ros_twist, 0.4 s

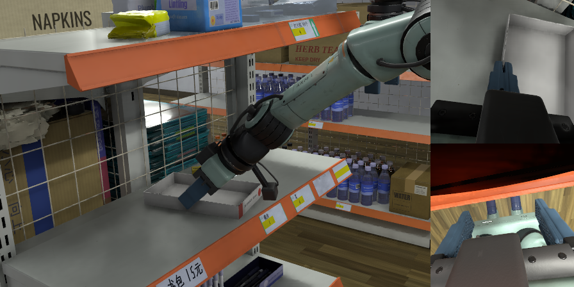R 294 -41 199, 0 0 -100, 0 -100 0, 94. L 519 306 26, 71 15 -69, 21 -98 0, 2. Camera -71 955 395, 60 -75 -29, -79 -61 -5

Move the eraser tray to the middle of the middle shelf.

right_twist: {linear: {x: 0.000, y: 0.000, z: 0.000}, angular: {x: 0.00, y: 0.00, z: 0.00}}
right_gripper: {position: 0.094}
left_twist: {linear: {x: 0.000, y: 0.000, z: 0.000}, angular: {x: 0.00, y: 0.00, z: 0.00}}
left_gripper: {position: 0.026}
